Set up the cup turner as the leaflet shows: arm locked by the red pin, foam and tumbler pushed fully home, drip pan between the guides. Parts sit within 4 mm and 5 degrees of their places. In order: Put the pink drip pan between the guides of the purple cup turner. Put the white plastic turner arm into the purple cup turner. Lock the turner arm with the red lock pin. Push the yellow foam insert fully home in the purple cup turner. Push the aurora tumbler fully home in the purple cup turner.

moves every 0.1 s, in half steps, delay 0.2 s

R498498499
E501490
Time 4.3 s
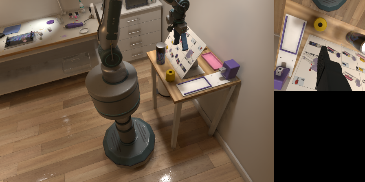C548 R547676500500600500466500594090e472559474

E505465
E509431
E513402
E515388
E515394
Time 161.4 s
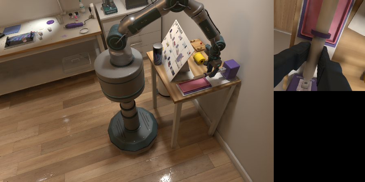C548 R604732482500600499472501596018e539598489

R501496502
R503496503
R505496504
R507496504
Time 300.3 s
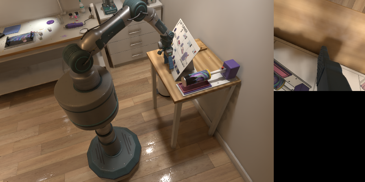C548 R537745536501600499470501595089e485610496

R510496501500492500500
R508498501500494500500
R510496502502494501500
R510498502502494501500
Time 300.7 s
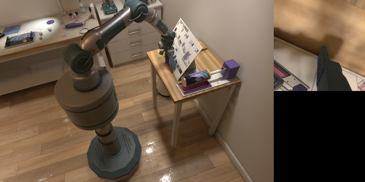C548 R539745536501600499464501593089e485612496

R508498501500494500500
R504498500
hold
hold
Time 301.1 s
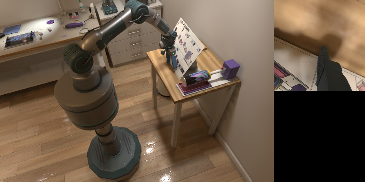C548 R541745537500600500461501592089e486613496

R492492494
R482486490
R473476486
R467466481
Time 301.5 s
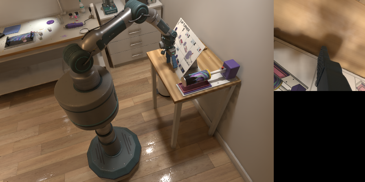C548 R541744537500600499460501592089e486613496

R463456471500502500500
R458448460500504500500
R456438451500506500500
R454430444500508500500
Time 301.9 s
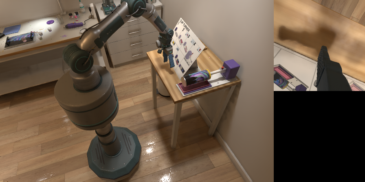C548 R534737532501600500461501592089e483603494

R453424440499510502500
R452424441499510502500
R461436449499508502500
R471454462
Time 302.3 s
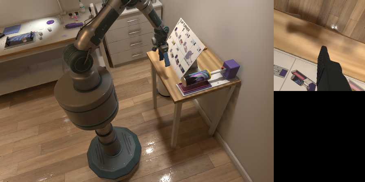C548 R524723521501600500466500594089e477585487

R484476478499502502500
hold
hold
hold
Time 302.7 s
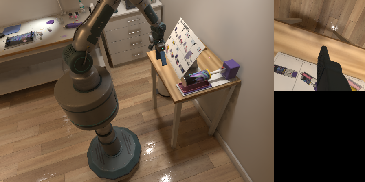C548 R519715514501600500469500595089e472574481

R501496484
R505498466
R512502443501500498500
R515506429501502496500
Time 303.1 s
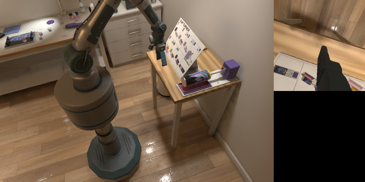C548 R520715513501600500469500595089e472574481

R516508425502502494500
R515510427
R518514428499500496500
R520516429499500496500
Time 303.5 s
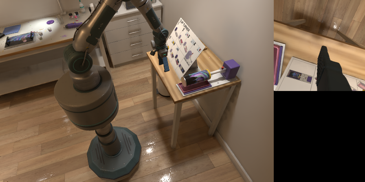C548 R523717499503600501470500595089e475573474

R520518429502500494500
R522520431
R521524433499502496500
R526528437500502494500
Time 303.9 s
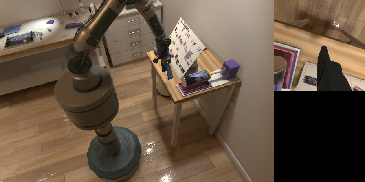C548 R527721484506600502470500595089e479573466

R530532438502500494500
R533536441502500494500
R535540446500502492500
R535546454500502492500
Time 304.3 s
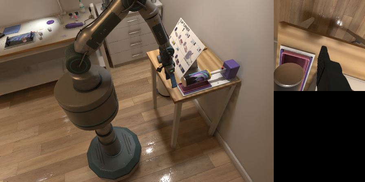C548 R534728471509600503470499596089e485578459

R540548464500500492500
R542550473502500492500
R536542484
R526530495502502494500
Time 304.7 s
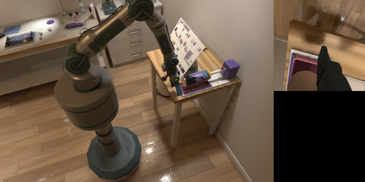C548 R542738462514599504471500596089e493586453

R515512500
R502502501
hold
hold
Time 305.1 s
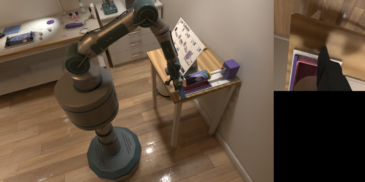C548 R547744461516599505472500596089e497594451

hold
hold
R498498501
R496498501
R496498501
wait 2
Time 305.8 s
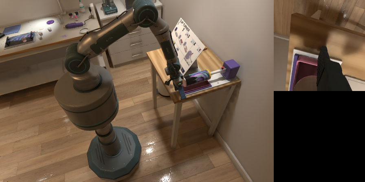C548 R547744461517598505472500596089e497593451

R501498502
R505498504
R509498505
R510498503
R508498502
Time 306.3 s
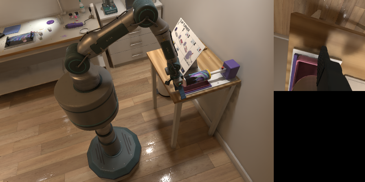C548 R548744462517598505472500596089e497594451

R506498502
R503498503
R503498503
hold
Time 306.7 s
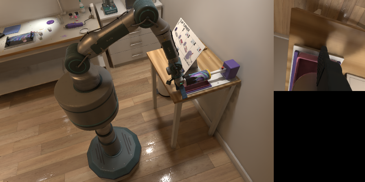C548 R550744462517598505472500596089e498595452

hold
hold
R499496502
hold
R502498501
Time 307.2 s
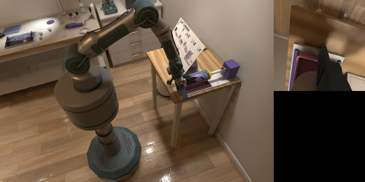C548 R550744462517598505472500596089e498595452

R500498500
hold
hold
R485486495
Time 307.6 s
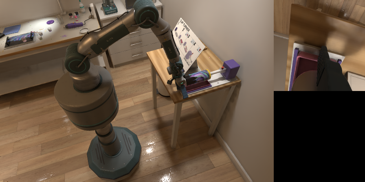C548 R551744463517598505472500596089e498595452

R472470490
R465444485
R467424486
R475412484
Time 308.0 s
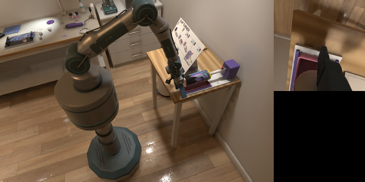C548 R548740461517598505472500596089e496592451

R486410483
R494408486
R499408489
R501408490
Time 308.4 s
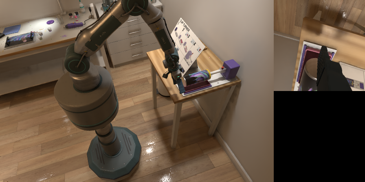C548 R543723458517598505472500596089e487577448

R501408488
R503408488
R503412490
R504428493
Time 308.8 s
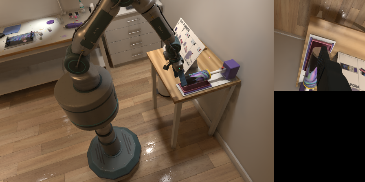C548 R544704456517598505472500596089e477565445

R504446495
R501470498
hold
hold
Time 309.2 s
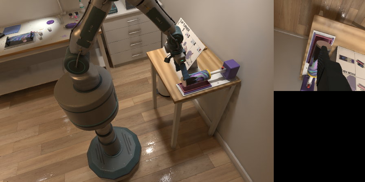C548 R545690454517598505472500596089e469558443

hold
R503502511
R510510522498500501500
R517520536
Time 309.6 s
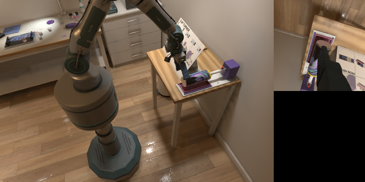C548 R545690454517598505472500596089e468558443

R520526545499500504500
R521528548
R522530544499500502500
R521536542499500502500
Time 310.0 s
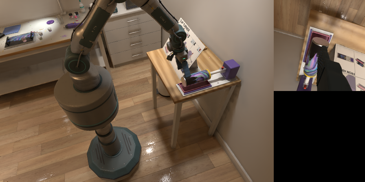C548 R549695462514599504472500596089e473562447

R520542537499500504500
R518548532
R514550529499500502500
R512554524499500502500
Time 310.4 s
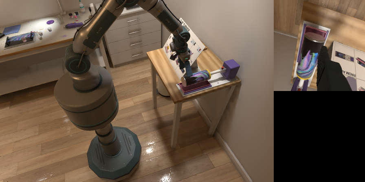C548 R554703470512599503472501596089e480570453

R511556520499500504500
R508560515
R505560512499498502500
R504560509499498502500
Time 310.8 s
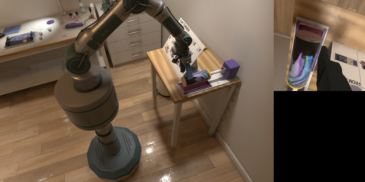C548 R557715475509600502472501596089e487580457

R504556507499500502500
R501546502
R498534499
R498516499500500500500
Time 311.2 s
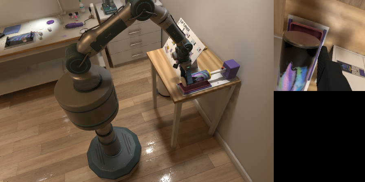C548 R558728477507600501471501596089e493590460

hold
hold
hold
hold
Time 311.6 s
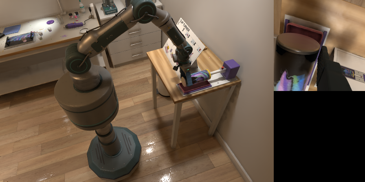C548 R558732477507600501471501596089e495593460

R499496496
R500496494
R500496494
R499498496
R499498496
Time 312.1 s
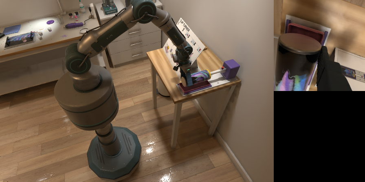C548 R559731476507600501471501596089e495593460

R500498494
hold
hold
hold
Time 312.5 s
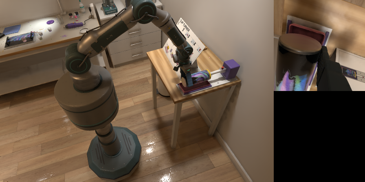C548 R559731475507600501471501596089e495593459

R495494503
R493490504
R487480502501500498500
R484468497
R476450491503500497500
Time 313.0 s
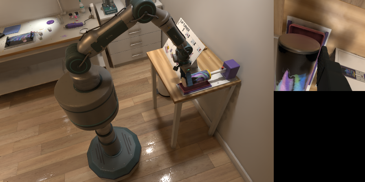C548 R558730476507600501471501596089e495593459

R471436485504500495500
R466430480502500494500
R469432476
R471434472501500496500
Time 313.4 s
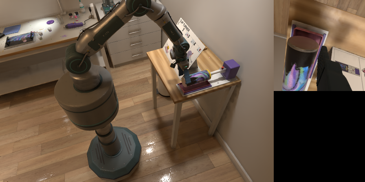C548 R553720474510599503472500596089e490583457

R471434471501500496500
R472432467501500496500
R475432463501500498500
R480432463501500498500
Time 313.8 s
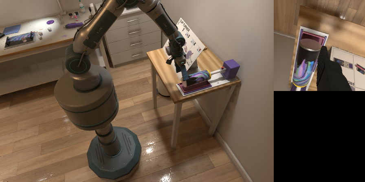C548 R548706468514599504471500596089e480570453

R481436465501500496500
R485446473
R488462478501500498500
R495478488
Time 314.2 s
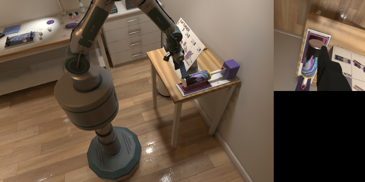C548 R544693460516599505471500596089e470560447

hold
hold
hold
hold
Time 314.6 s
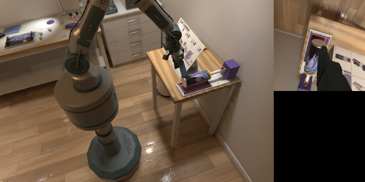C548 R543689458517598505471500596089e467557445

hold
hold
hold
hold
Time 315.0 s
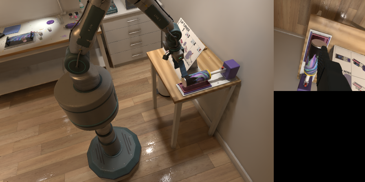C548 R543689458517598505471500596089e467557445

hold
hold
hold
hold
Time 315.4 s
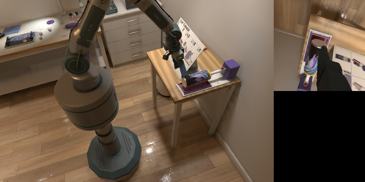C548 R543689458517598505471500596089e467557445

done
